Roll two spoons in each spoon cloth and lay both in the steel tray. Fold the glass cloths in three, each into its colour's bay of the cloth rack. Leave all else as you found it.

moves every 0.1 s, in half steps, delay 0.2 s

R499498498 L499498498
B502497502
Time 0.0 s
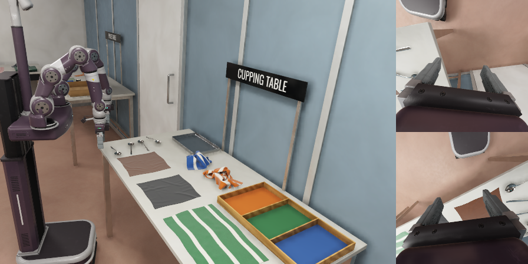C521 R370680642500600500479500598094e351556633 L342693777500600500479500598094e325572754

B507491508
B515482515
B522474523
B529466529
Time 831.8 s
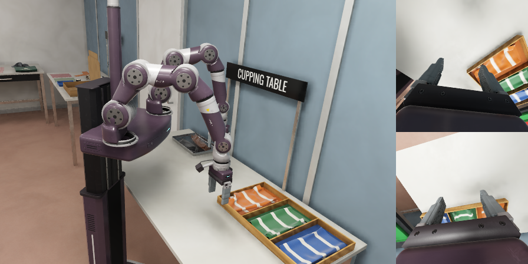C521 R525668505500600500451500587082e488552507 L533665617499600500594501466083e509542613

hold
R498498499500500500495
L498498500
hold
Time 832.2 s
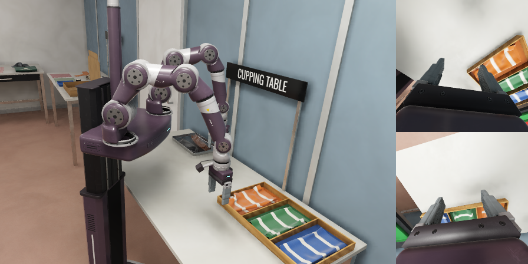C521 R525668504500600500451500587085e488552507 L533666617499600500594501466080e509542613

hold
hold
hold
hold
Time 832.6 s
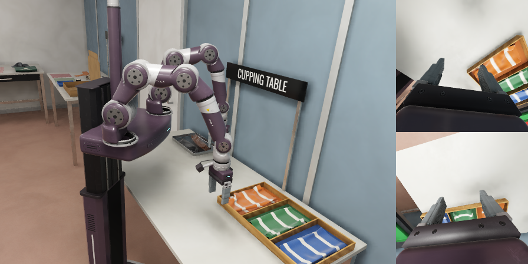C521 R525668504500600500451500587080e488552507 L533666617499600500594501466080e509542613

hold
hold
hold
hold
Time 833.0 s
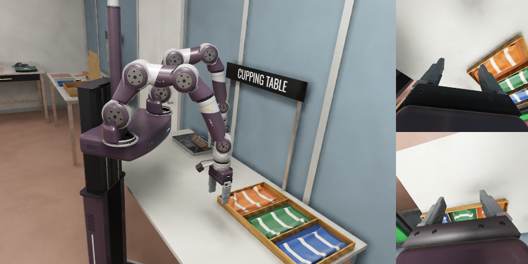C521 R525668504500600500451500587080e488552507 L533666617499600500594501466080e509542613

hold
hold
hold
hold
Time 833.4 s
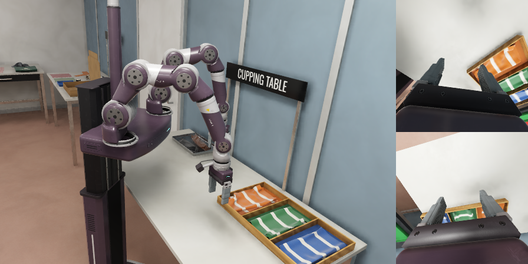C521 R525668504500600500451500587080e488552507 L533666617499600500594501466080e509542613

done
